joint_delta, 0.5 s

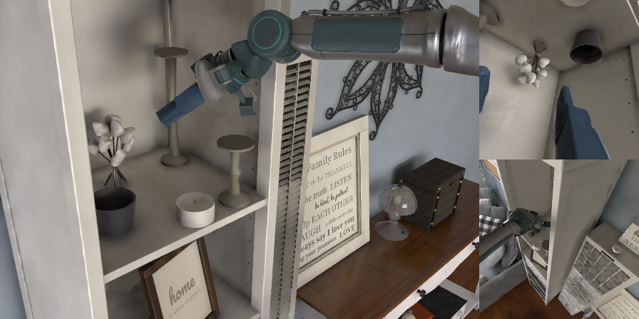R joints 27 16 81 22 35 -23, 691 -282 1619, 76 -15 -63, 25 96 7, 86. Torso joints 480. Camera 536 571 1960, 2 -90 -44, -100 -4 3

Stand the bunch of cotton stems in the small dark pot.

R499638368552405465500
